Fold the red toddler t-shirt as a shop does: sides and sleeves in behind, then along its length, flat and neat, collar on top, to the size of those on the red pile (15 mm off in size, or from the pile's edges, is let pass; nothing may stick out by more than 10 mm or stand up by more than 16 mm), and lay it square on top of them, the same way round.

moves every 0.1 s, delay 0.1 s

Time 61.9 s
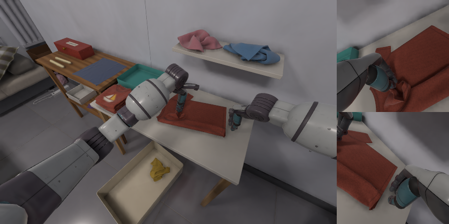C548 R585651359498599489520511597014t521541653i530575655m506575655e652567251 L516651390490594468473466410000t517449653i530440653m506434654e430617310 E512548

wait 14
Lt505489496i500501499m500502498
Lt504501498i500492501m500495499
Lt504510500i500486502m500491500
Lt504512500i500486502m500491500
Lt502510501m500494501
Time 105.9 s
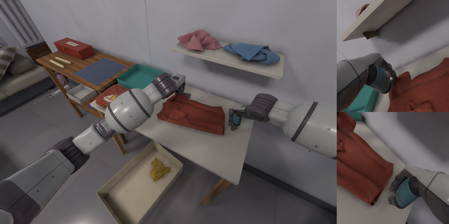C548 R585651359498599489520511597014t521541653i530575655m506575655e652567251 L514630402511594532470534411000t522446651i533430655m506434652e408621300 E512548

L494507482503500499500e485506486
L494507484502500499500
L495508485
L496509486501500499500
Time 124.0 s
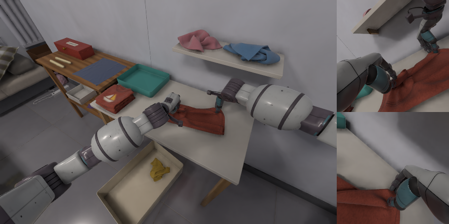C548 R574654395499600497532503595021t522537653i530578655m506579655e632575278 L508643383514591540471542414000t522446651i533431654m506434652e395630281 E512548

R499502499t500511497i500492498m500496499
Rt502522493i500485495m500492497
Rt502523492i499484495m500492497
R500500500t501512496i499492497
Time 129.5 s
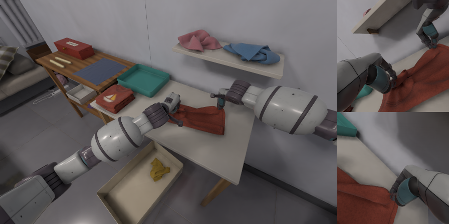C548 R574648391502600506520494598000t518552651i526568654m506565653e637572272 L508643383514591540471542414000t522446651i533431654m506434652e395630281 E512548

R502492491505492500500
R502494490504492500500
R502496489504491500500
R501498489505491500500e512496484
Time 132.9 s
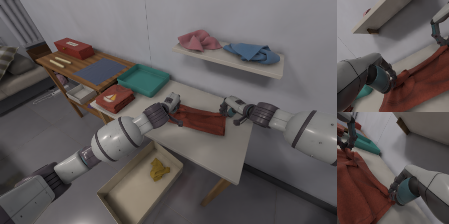C548 R576646378493595530478469593000t521553651i531566655m506565654e653571248 L508643383514591540471542414000t522446651i533431654m506434652e395630281 E512548

R502502505 L500506500501500500500
R502503505502500500500 L500506500502500499500
R502503505502500500500 L500507500503500499500
R502504503502500501500 L500507500
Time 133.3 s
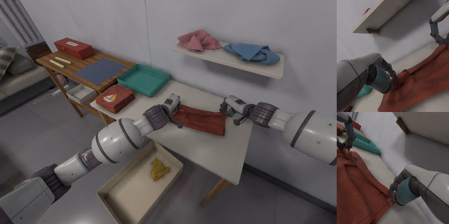C548 R577647380493595531478468592000t521553651i531566655m506565654e652572248 L508645383514590542471544415000t522446651i533431654m506434652e395631279 E512548

R501504501502500501500 L500506499502500499500
R501507499502500500500 L500507498503500499500e497502494
R500506499502500500500 L499508498503500499500e496502494
R500506499502500500500 L499506498e498503493
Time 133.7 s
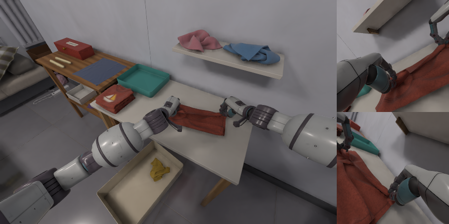C548 R578649380492594534478465591000t521553651i531566655m506565654e652574247 L508648383515588545472547416000t522446651i533431654m506434652e395632276 E512548

R500506499502500501500 L499505498502500499500e499504493
R500505499 L499504498e499503494
hold
hold
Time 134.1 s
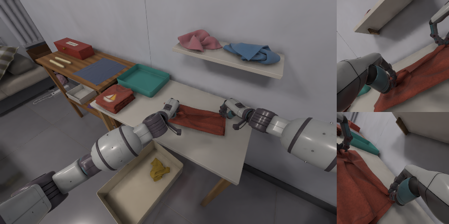C548 R578651380491593536479463590000t521553651i531566655m506565654e651577246 L508650382516587547472550418000t522446651i533431654m506434652e394633274 E512548

hold
hold
R501500500 L501497502
R501499501 L501494503
L502492505499500501500
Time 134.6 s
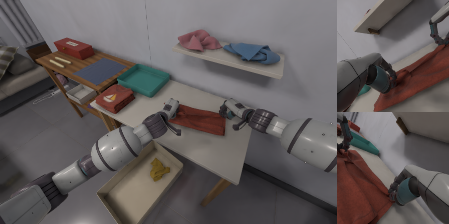C548 R578651380491593536479463590000t521553651i531566655m506565654e651578246 L508650382516587547472550418000t522446651i533431654m506434652e394633274 E512548

R500499502 L502491507498500501500
R501499502 L502489509
R501498502 L502488510498500500500
R501498502 L503489510498500501500
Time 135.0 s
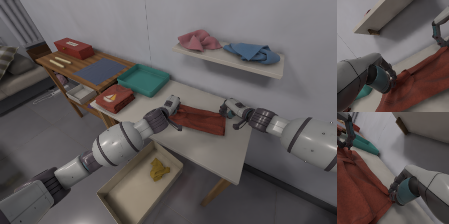C548 R578651381491593536479463590000t521553651i531566655m506565654e651577246 L508646385515588546472548417000t522446651i533431654m506434652e396632278 E512548

R501498502 L504489511
R501498502e500496503 L504491511498500501500
Re500496503 L504490512
R501498502 L503491512499500500500
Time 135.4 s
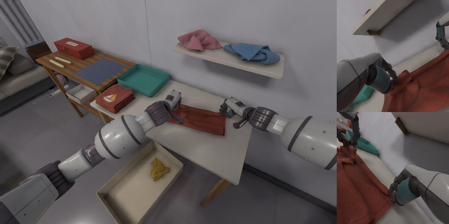C548 R578650382491593536479463590000t521553651i531566655m506565654e651576247 L510642389514589543472546416000t522446651i533431654m506434652e398630283 E512548

L503494511499500500500
R500498502 L503495509
R500499501 L502496507
L500499502
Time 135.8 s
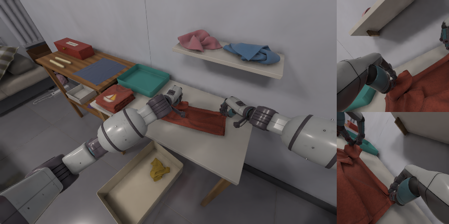C548 R579650382491593536479463590000t521553651i531566655m506565654e651575248 L511639394514590542471544415000t522446651i533431654m506434652e401628288 E512548

L499502497
R500501499 L498505493e494501495
R500502498 L497506492501500500500e493501494
L497508491502500500500
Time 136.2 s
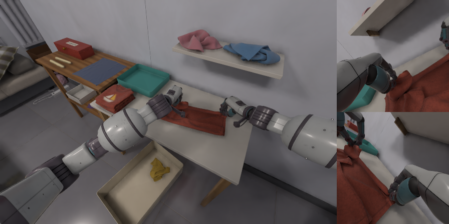C548 R579650382491593536479463590000t521553651i531566655m506565654e651575248 L511639393514590542471545415000t522446651i533431654m506434652e400628287 E512548

R499502499 L497509490
R499502499 L497509491501500499500
R499503498 L497509492502500499500
L497511492
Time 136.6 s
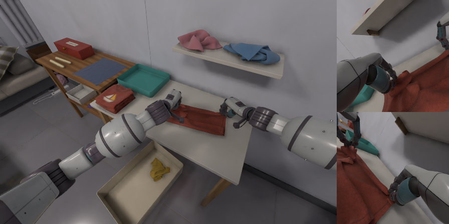C548 R578650382491593536479463590000t521553651i531566655m506565654e651576247 L510643390515589544472546416000t522446651i533431654m506434652e398630283 E512548

R500502499 L498512493502500499500
R500502499 L498511495
R500503498 L498511495501500500500
L499509497501500500500
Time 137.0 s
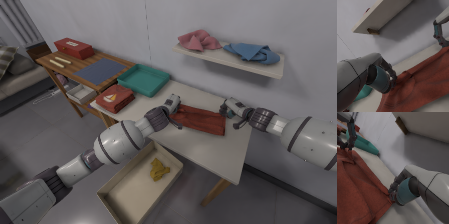C548 R578651381491593536479463590000t521553651i531566655m506565654e651577247 L509648387516587546472549417000t522445651i533431654m506434652e397632278 E512548

L499508497501500500500
R500501500 L499504499
L500501500
hold
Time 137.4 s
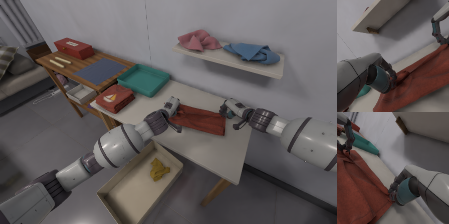C548 R578652381491593536479463590000t521553651i531566655m506565654e651577246 L508650386516587547472550418000t522445651i533431654m506434652e396633276 E512548

hold
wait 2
Rt505527487i497480490m500491495 Lt504475488i496520491m500506497
Rt503515494i498489495m500497498 Lt502488495i496512495m500501499
Rt501496500i496504499m500506500 Lt500505501i497500499m500494502
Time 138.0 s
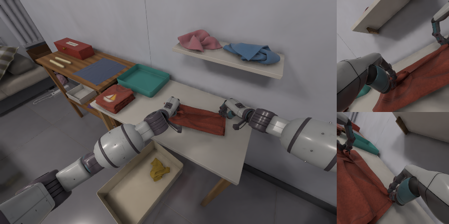C548 R578652381491593536479463590000t522554651i537563654m506565653e651577246 L508650386516587547472550418000t521445651i532430654m506434652e397633276 E512548

Rt500487502i493512501m500511501 Lt500514502i498494500m500490502
Rt502484503i497511501m500510501 Lt501515503i499494500m500491502
Rt501487503i498508501 Lt501512502
Rt500495501i500503500m500501500 Lt500504501m500499501
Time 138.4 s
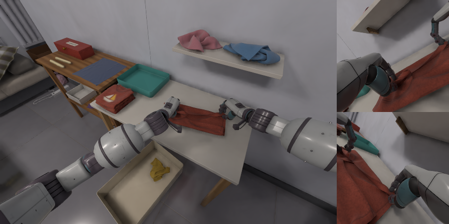C548 R578652381491593536479463590013t522542653i530575655m505576654e651577246 L508650386516587547472550418014t521459653i530425654m506424654e396633276 E512548

hold
Ri500499500 L500500500499500500500t500499500m500501500
R499500499498500499500i500499500 L500500500496500501500i500501500
R499500498496500499500t499499500 L500500500493500502500
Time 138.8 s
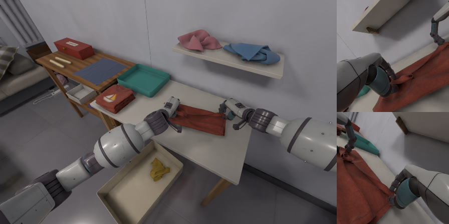C548 R578652381491593536479463590015t522540653i530576655m506576654e651577247 L508650386516587546472549417016t521460653i530424654m506424655e396633276 E512548

R499500498495500499500 L500501499492500503500e499490516
R500499497494500499500 L500502497492500503500
R500499496494500498500 L501500497493500503500
R500499496494500498500 L501500496493500502500
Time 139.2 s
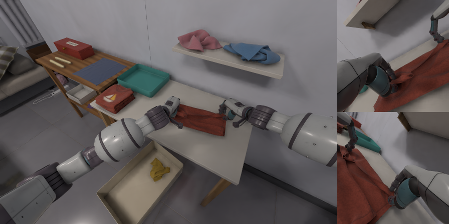C548 R578652379493595529478470593015t521540653i530576654m506576654e652573249 L508651384512592537471539413015t522460653i530425654m506424655e396630281 E512548

R500499496495500499500 L501500496493500502500
R501499495495500499500 L501500496493500503500
R501499494494500499500 L502500495493500503500
R501498494494500499500 L502500495493500502500
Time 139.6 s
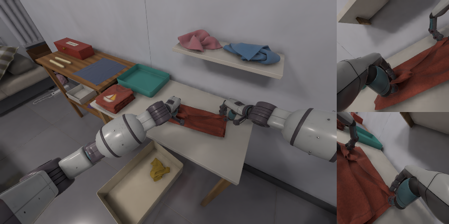C548 R578652377495597522478478595015t521540653i530576654m506576654e652568251 L509651382509596527469529409015t522460653i530425654m506424655e398628284 E512548

R501498494494500499500t500500501e501486506 L501500494493500502500
R501499493494500499500t500501500e501486505 L501500494493500503500
R501498493495500499500t500501500 L501500493493501503500
R501498493495500498500 L502500492493501502500
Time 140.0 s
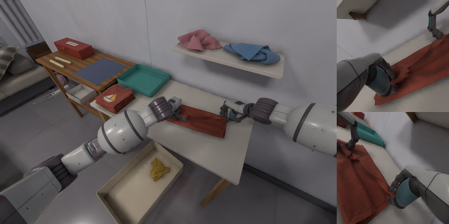C548 R579651374496599514477486596015t521540653i530576655m506576654e652563253 L509652379506598518469519407015t522460653i530425654m506424655e400627288 E512548

R500498495495500498500 L502500491492500502500
R499495498495500499500 L502499491493500502500
R498491498495500499500 L501499491493500503500
R498488499496500499500 L500500489494500503500
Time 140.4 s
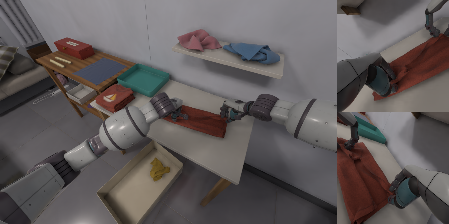C548 R579650372498600507477493597015t521540653i530576655m506576654e652560255 L510652375503600508468508406015t522460653i530425654m506424655e401626290 E512548

R497486499496500499500 L500499488495500502500
R498488498496500499500 L498499486496500501500
R497490498497500500500 L497497487e494498500
R496494498497500500500e499493505 L495496490498501501500e492496500
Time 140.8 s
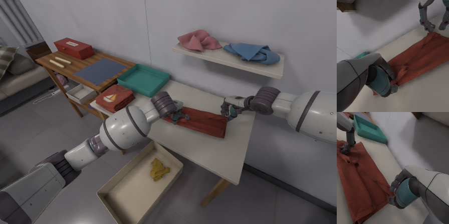C548 R578645371500600502477498597015t521540653i530576655m506576654e652556257 L509651370500600501468501405015t522460653i530425654m506424655e402626291 E512548

R494496500e497494507 L494494493499504501500
R492496503 L493492495499505500500
R490499503 L493490495499506500500
R488498505 L495486496500506500500
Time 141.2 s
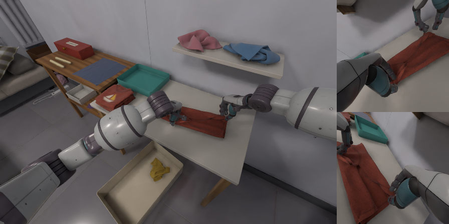C548 R575643371500600500477500597015t521540653i530576655m506576654e651554259 L507649366500600500463500407015t522460653i530425654m506424655e398624291 E512548

R487499505 L495484497500506500500
R489500505 L497486497499505500500
R494500503 L498492499499503500500
hold
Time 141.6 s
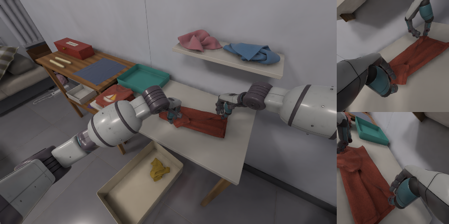C548 R571642373500600500477500597015t521540653i530576655m506576654e649555262 L505643365500600500455500410015t522460653i530425654m506424655e395621292 E512548

hold
hold
L502500499501499499500t500502500i500497500m500497500
L503500498503498499500
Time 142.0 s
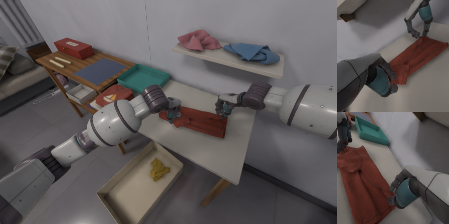C548 R570642373500600500477500597015t521540653i530576655m506576654e649555263 L505642365500600500455500411015t522460653i530425654m506424655e394621292 E512548

L505501496504497498500
L506502495504497498500
L506503495504496498500
L506504496505496498500
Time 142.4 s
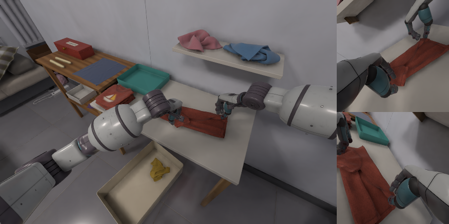C548 R570643373500600500477500597015t521540653i530576655m506576654e649555263 L507643364502600505459506409020t521462653i530422654m506421655e395623290 E512548

L507506496506495498500
L506507495506495498500
L506507495506496498500
L505508496506496498500
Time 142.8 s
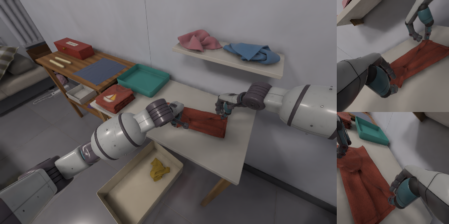C548 R570643373500600500477500597015t521540653i530576655m506576654e649555262 L510645362505599513466514407020t521462653i530422654m506421655e397627286 E512548

L505511497506498498500e499507489
L504514498505499498500
L502514499503500499500
L501512499
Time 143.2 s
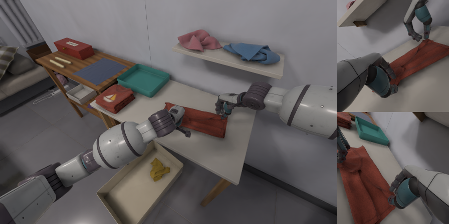C548 R571642373500600500477500597015t521540653i530576655m506576654e649555263 L512650362507598521469522408020t521462653i530422654m506421655e397630281 E512548

L500510500
L500508500
L500504500
L500502500
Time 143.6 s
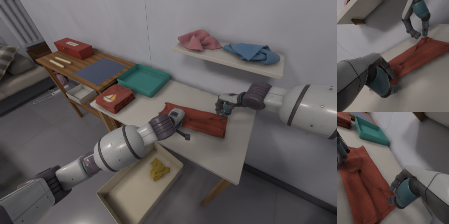C548 R571642373500600500477500597015t521540653i530576655m506576654e649555263 L512654362507597521469522408020t521462653i530422654m506421655e396632279 E512548

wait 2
Lt500496500i500503500m500504500
Lt500495500i500505500m500506500
Lt500495500
Lt500496500i500505500m500506500
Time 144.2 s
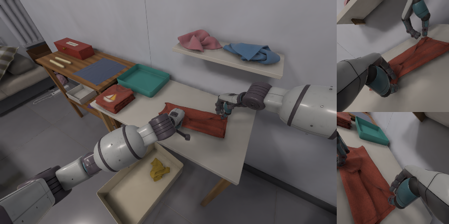C548 R571642373500600500477500597015t521540653i530576655m506576654e649555263 L512654361507598521469522408014t521459653i530424655m506425655e397632279 E512548

Lt500496500i500505500m500506500
Lt500496500i500505500m500506500
Lt500496500i500506500m500506500
Lt500496500i500506500m500506500
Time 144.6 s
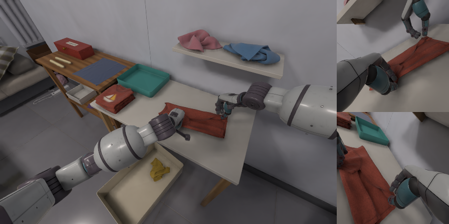C548 R570642373500600500477500597015t521540653i530576655m506576654e649555263 L512654361507598521469522408002t522454653i530430655m506432655e396632279 E512548

L499500499t500496500i500506500m500506500
Lt500495500i500506499m500504499
Lt500495500
Lt500497499
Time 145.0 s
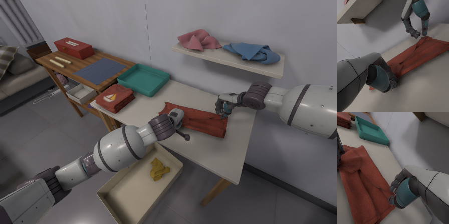C548 R571642373500600500477500597015t521540653i530576655m506576654e649555263 L511654361507597521469522408000t521450654i530435655m505439655e396632278 E512548

Lt501485495i499512496m501505498
Lt503473488i499521491m501509495
Lt505464483i498526488m501511494
Li500525488
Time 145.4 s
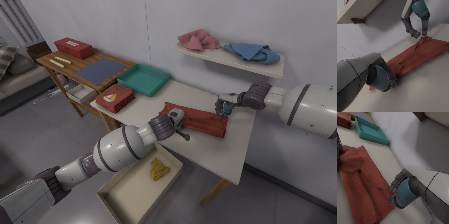C548 R571642373500600500477500597015t521540653i530576655m506576654e649555262 L511654361507597521469522408000t520449654i528437655m506441654e396632278 E512548

hold
hold
L500499500
L499496500
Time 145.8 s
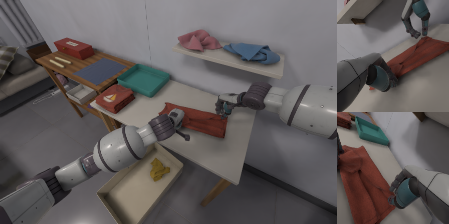C548 R571642373500600500477500597015t521540653i530576655m506576654e649555263 L511654361507597521469522408000t520447653i530437655m504443653e396632278 E512548

L499494501
L500493502
L500492503
L500492504
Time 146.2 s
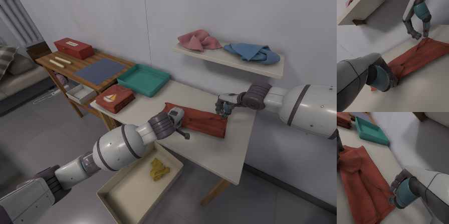C548 R571642373500600500477500597015t521540653i530576655m506576654e649555263 L511652362507597521469522408000t520447653i530437655m504443653e396631279 E512548

L500493504
L500494505
L500494505t501501501i500499500m502493502
L500495504
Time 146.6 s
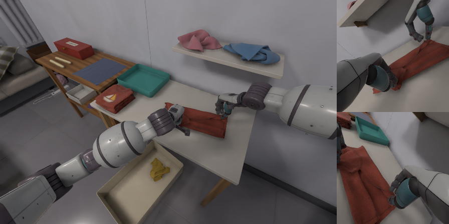C548 R571642373500600500477500597015t521540653i530576655m506576654e649555263 L511649364507597521469522408000t520447653i530437655m504443653e397630281 E512548

L500497502t501501500m501494501
L500499501i500501499
hold
Lt503485495i499511496m500505498
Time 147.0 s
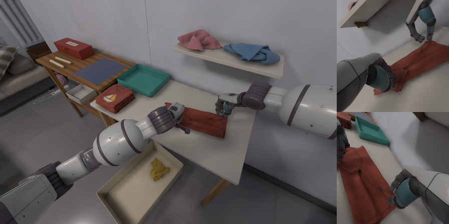C548 R571642373500600500477500597015t521540653i530576655m506576654e649555263 L511648365507597521469522408000t520449653i530435655m506436654e397630282 E512548

Lt503478492i499515494m501507497
Lt503481492i499513494m501506497
Lt503489496i500508497m500502499
Lt503487495i499510496m500503498
Lt504479491i499516493m500506497
Lt503481493i499514494m501505498
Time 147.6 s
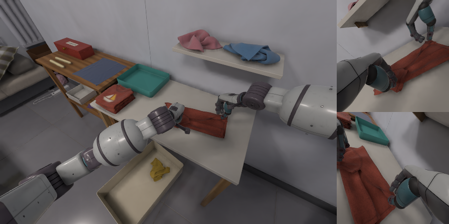C548 R571642373500600500477500597015t521540653i530576655m506576654e649555263 L511648365507597521469522408000t520446652i530436655m506438654e397630282 E512548

Lt504480492i499515494m501505498
hold
Lt503484494i499512495m500504498
Lt503485495
Li499511495
Lt503487495i499510496m500503498
Lt503489496i499509497m500502499
Lt503488495i499510496m501503498
hold
Lt503486495i499511495
Lt504476490i499518492m500507497
Lt505473488i499519491m500508496
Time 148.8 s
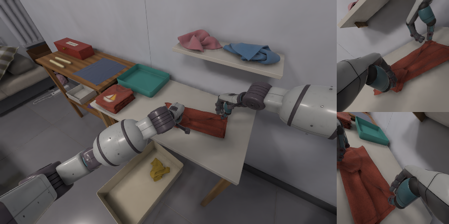C548 R571642373500600500477500597015t521540653i530576655m506576654e649555263 L511648365507597521469522408000t520446652i530435655m506437653e397630282 E512548

Lt504477491i498517493m501507497
Lt503485494i495511495m501504498
Lt503490496i495507497m501503498
Lt504491497i498508497m500503498
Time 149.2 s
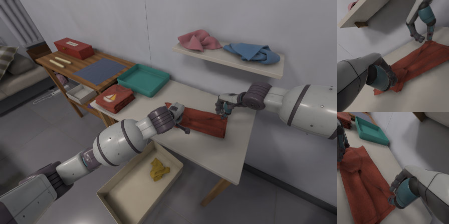C548 R571642373500600500477500597015t521540653i530576655m506576654e649555263 L511648365507597521469522408000t519443651i530436654m506437654e397630282 E512548

Lt504487495i499511495m500505497
Lt504486495i498512495
Lt504487495m501505498
Lt505486494i499513495
Lt505487495i499512495
Lt505488495
hold
Lt505487495
Lt505483493i499514494m501506497
L500500500499500500500t505490496i500509496m500502498
L501500500497500501500t504507500i500491500m500490500e502496507
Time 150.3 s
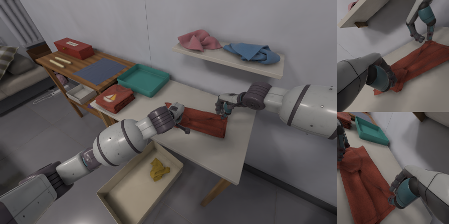C548 R571642373500600500477500597015t521540653i530576655m506576654e649555263 L511648365507597521469522408000t518444651i530436654m506437654e397630282 E512548

L502500501496500502500t503524502i500483501m500480501
L502501501496500502500t503526503i500480501m500483501
R500500500 L501503500497500501500t501521501i500484500m500486500
L500503501t500509500m500493500
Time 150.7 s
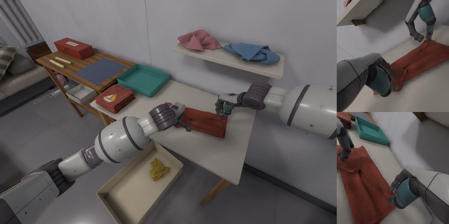C548 R571643373500600500477500597015t521540653i530576654m506576654e649555263 L512648364505599516468517407021t522462653i530421655m506420655e399629285 E512548

L500504501499500500500
L500505500i500499500
L500506500
L500506500
